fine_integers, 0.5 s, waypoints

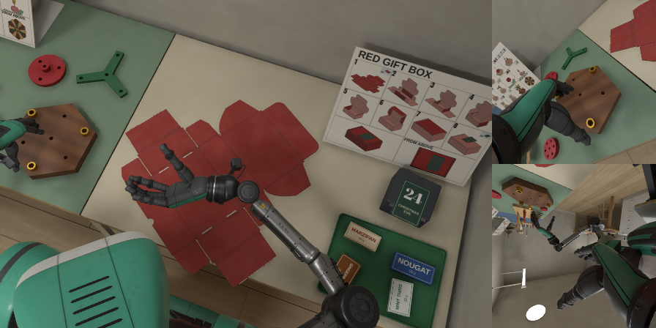R 395 92 308, 10 84 53, -57 49 -66, 96, tips 15 -12 123, 21 106 124, 4 106 125, -13 107 122, -28 104 102. L 393 479 105, 0 0 -100, -100 0 0, 96, tips 15 12 123, 21 -106 124, 4 -106 125, -13 -107 122, -28 -104 102. Base. Camera 91 -219 1226, 38 12 -92, 34 -94 2
39486,9198,30810,-9400,3986,5078,9600,1500,-1206,12306,2111,10574,12420,395,10630,12527,-1255,10681,12159,-2816,10445,10217,39262,47920,10478,22204,-22207,-22,9600,1503,1198,12309,2111,-10565,12424,397,-10619,12530,-1256,-10691,12154,-2816,-10437,10222,0,0,0

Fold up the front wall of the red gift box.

48875,12638,29810,-1703,16349,9207,9600,1493,-1192,12310,2112,10562,12425,393,10616,12531,-1256,10666,12164,-2816,10434,10224,39324,47936,10446,22210,-22214,0,9600,1503,1198,12309,2111,-10565,12424,397,-10619,12530,-1256,-10691,12154,-2817,-10437,10222,20,56,6
